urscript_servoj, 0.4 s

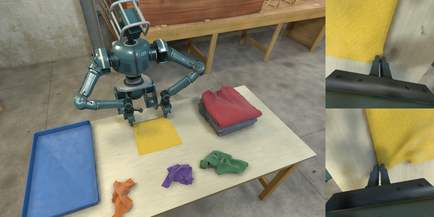R joints 56 39 -93 119 -127 82 -8, 322 -119 813, 4 0 -100, 100 1 4, 7. L joints 84 38 -124 120 -119 61 1, 327 151 813, 4 0 -100, -100 0 -4, 6. Torso joints 439. Base. Camera 1319 -226 1938, -67 24 -70, 34 94 0
servoj([0.9806, 0.6871, -1.6193, 2.0741, -2.2213, 1.4276, -0.1313]) # right
rq_move(238) # right
servoj([1.4604, 0.6704, -2.1663, 2.0922, -2.0702, 1.0567, 0.0230]) # left
rq_move(242) # left
set_torso([0.439])
set_base([0.000, 0.000, 0.0000])

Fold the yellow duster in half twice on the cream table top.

servoj([0.9800, 0.6859, -1.6193, 2.0607, -2.2191, 1.4211, -0.1412]) # right
servoj([1.4574, 0.6683, -2.1672, 2.0780, -2.0653, 1.0522, 0.0136]) # left
rq_move(239) # left
